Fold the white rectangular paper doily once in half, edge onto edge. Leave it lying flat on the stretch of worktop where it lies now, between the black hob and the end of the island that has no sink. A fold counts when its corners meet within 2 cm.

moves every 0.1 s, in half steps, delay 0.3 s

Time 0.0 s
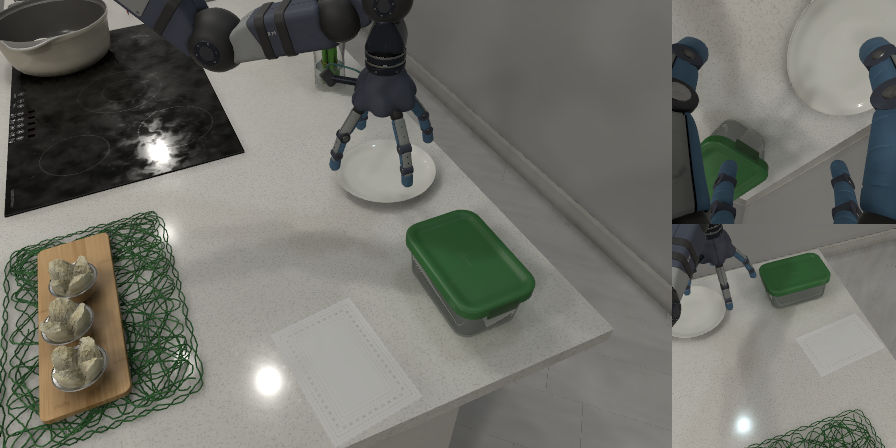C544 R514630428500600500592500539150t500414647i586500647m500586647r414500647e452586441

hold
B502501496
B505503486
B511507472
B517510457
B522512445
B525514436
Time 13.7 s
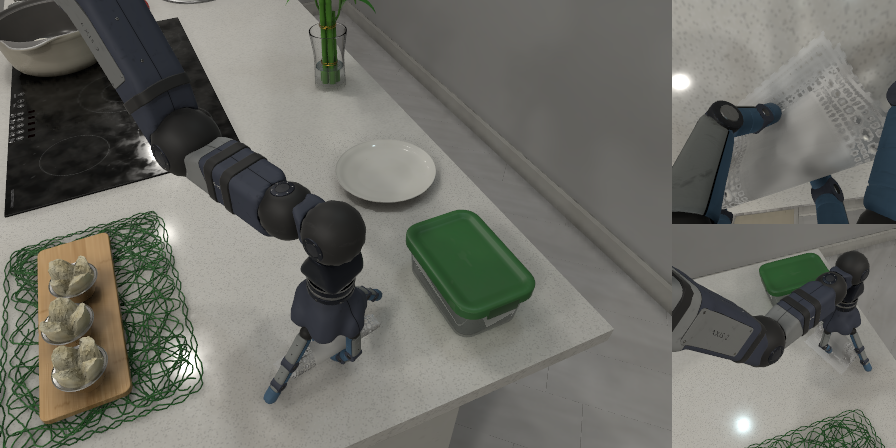C544 R491663355493600506574509433013t500486646i611500632m500515646r389500633e445602396

hold
R500502498
hold
hold
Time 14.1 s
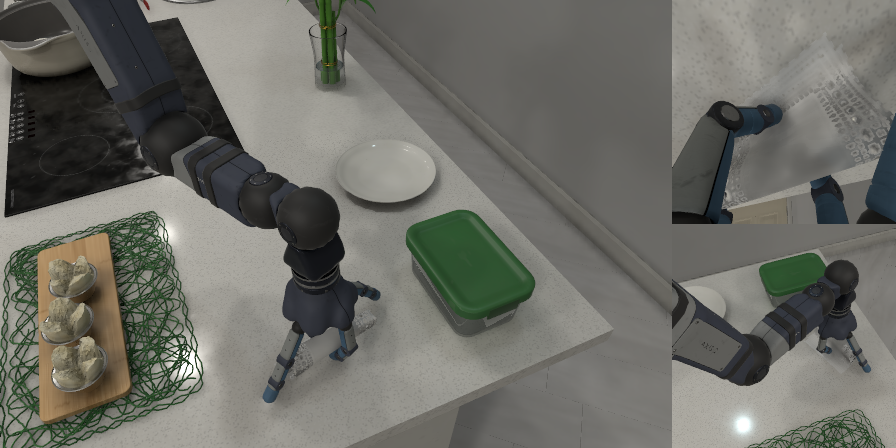C544 R490663355503600497574495433011t500487646i610500632m500514646r389500633e439606402

R500504500498500498500t500498501i501500499m500501500r497500497
R502504498497500495500t500494501i503500498m500505500r496500496
R503502496497500495500t500492501i504500497m500507500
R505502495t500492501r497500498
R505500495505500507500t500493501
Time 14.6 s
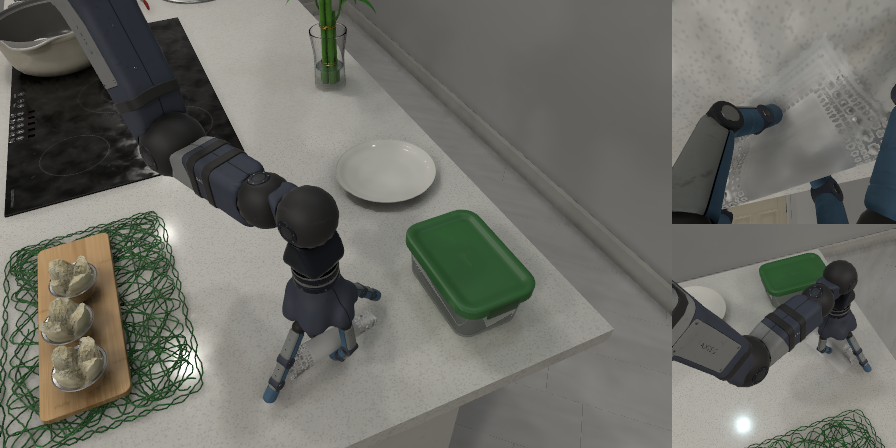C544 R491663355504600496574494433011t500487646i611500632m500514646r389500633e438606402

R505496497512500514500t500494501r496500496
Rt500495501
R500498500504500503500t500499501r498500498
R498500502m500499500
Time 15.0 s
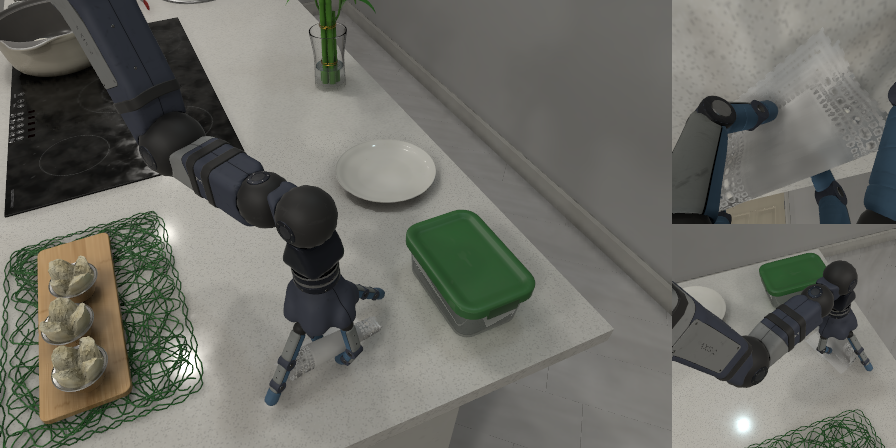C544 R491663354504600496574494433024t500480646i614500629m500521646r388500632e439606401

Rt500501500r501500501
Rt500502499i499500501m500498499r502500502
Rr503500503
hold
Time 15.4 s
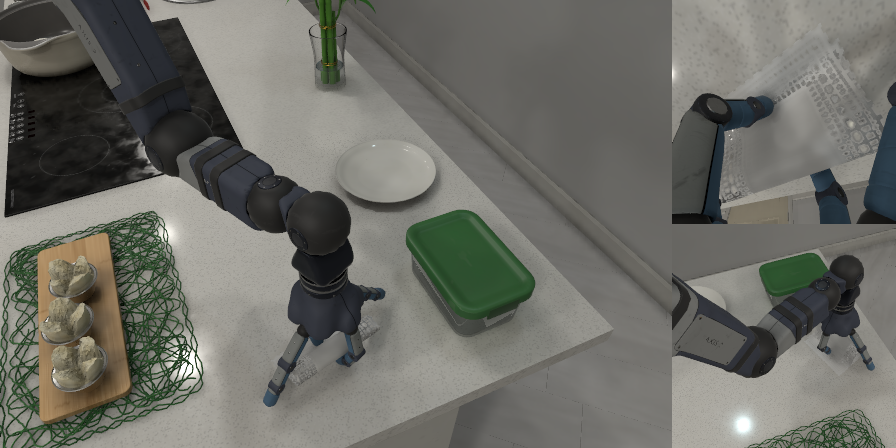C544 R492663354500600500574500433029t500476647i614500630m500521646r385500629e442604399

Ri499500501m500499500
Rr500501500
R498500502r499500499
R495500505
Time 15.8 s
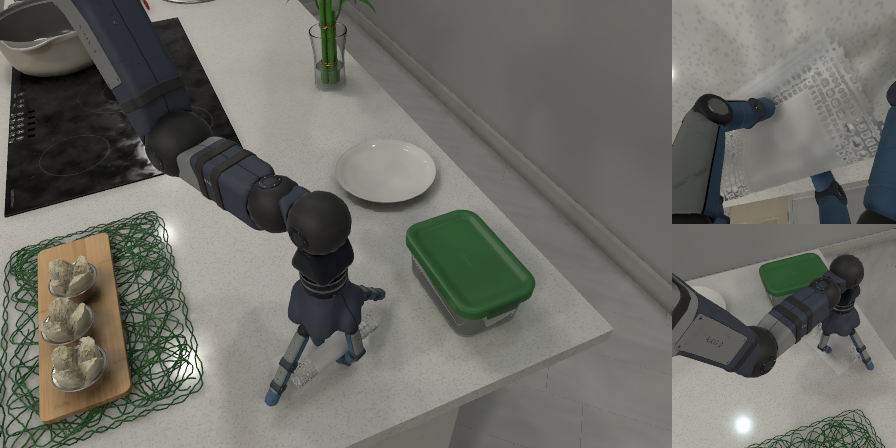C544 R492663354500600500574500433025t500478646i613500630m500520646r388500631e442604399

hold
Rr501500501
hold
hold
Rr500500499
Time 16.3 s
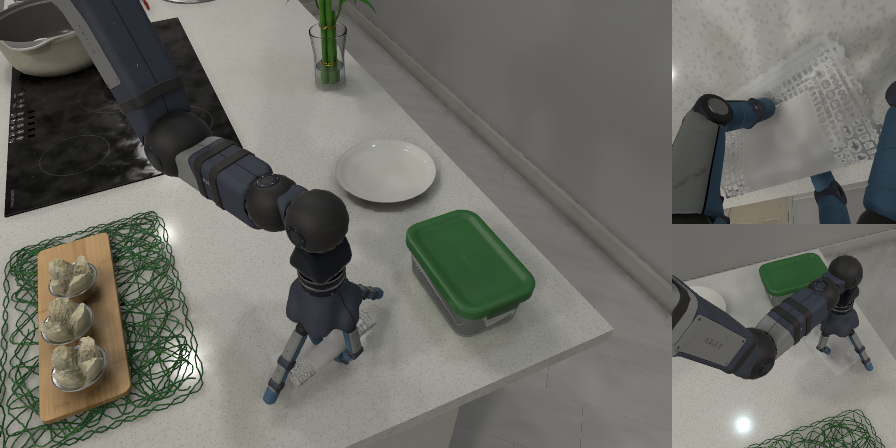C544 R491663355500600500574500433025t500478646i613500631m500519646r387500631e442604400

R500500498r499500499
Rr500500499
R500502500r501500501
R500506502497500495500
R500508502493500493500
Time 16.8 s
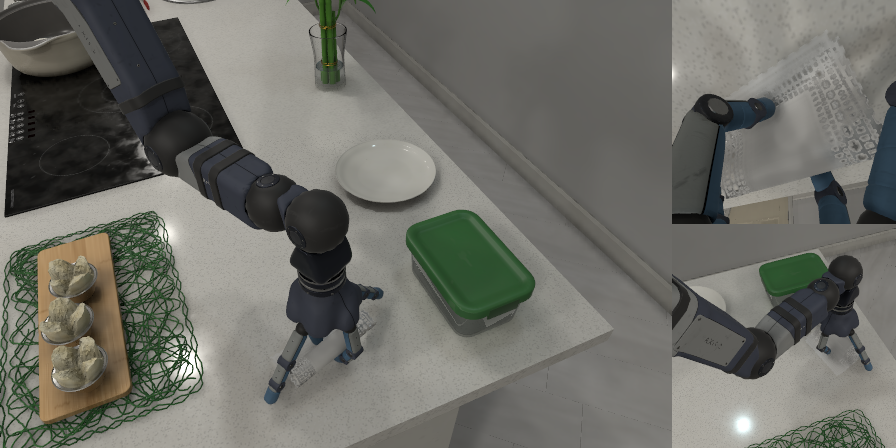C544 R491663354500600500574500433025t500478646i613500631m500519646r388500632e442604399

R498506502495500495500
hold
hold
R500500498503500505500
